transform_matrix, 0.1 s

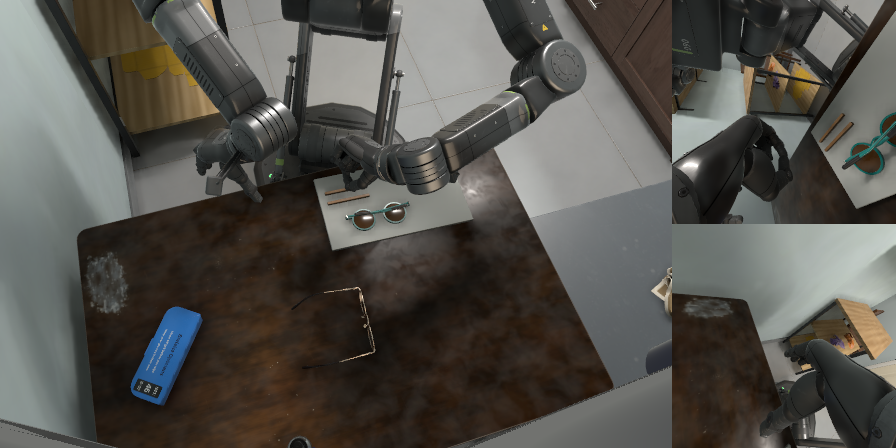R 501 -107 183, 3 7 -100, -39 -92 -7, 96, tips 15 -12 123, 21 106 124, 4 106 125, -13 107 122, -28 104 102. L 430 81 128, 23 -52 -82, 91 41 0, 0, tips 17 -40 106, 19 -50 107, 7 -45 63, -10 -43 56, -22 -42 51. Base. Camera 965 149 1019, -44 -6 -89, -16 99 1
right matrix: 0.921 -0.389 0.030 0.501 -0.390 -0.918 0.066 -0.107 0.002 -0.073 -0.997 0.183; gripper: 0.096; thumb: 0.015 -0.012 0.123; index: 0.021 0.106 0.124; middle: 0.004 0.106 0.125; ring: -0.013 0.107 0.122; little: -0.028 0.104 0.102
left matrix: -0.333 0.914 0.231 0.430 0.750 0.405 -0.523 0.081 -0.572 -0.001 -0.820 0.128; gripper: 0.000; thumb: 0.017 -0.040 0.106; index: 0.019 -0.050 0.107; middle: 0.007 -0.045 0.063; ring: -0.010 -0.043 0.056; little: -0.022 -0.042 0.051
base: 0.000 0.000 0.000

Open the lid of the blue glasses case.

right matrix: 0.921 -0.389 0.032 0.499 -0.390 -0.918 0.065 -0.106 0.004 -0.073 -0.997 0.184
left matrix: -0.332 0.914 0.232 0.428 0.749 0.405 -0.524 0.083 -0.573 0.000 -0.819 0.129; thumb: 0.018 -0.046 0.103; index: 0.020 -0.045 0.105; ring: -0.010 -0.042 0.056; little: -0.021 -0.041 0.051
base: 0.012 -0.011 0.012
